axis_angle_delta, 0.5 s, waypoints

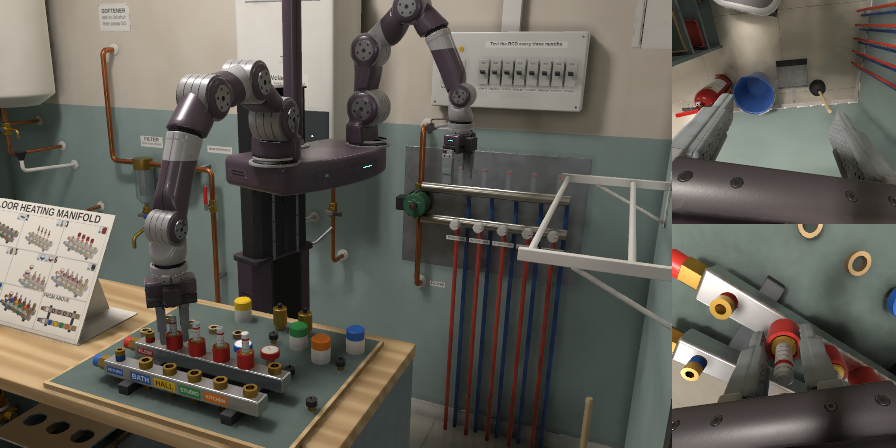R 193 -605 949, 0 0 -100, 51 86 0, 32. L 323 256 1154, 0 0 -100, 0 100 0, 94. Base. Camera 1166 -1248 1505, -62 73 -28, 76 65 0

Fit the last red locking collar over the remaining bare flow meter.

right position: 0.0 0.1 -0.2; rotation: 0.86 0.49 -0.16 0.1; gripper: 4.6
left position: 0.0 0.0 0.0; rotation: -0.76 0.64 0.01 0.1
base: 0.0 0.0 0.0
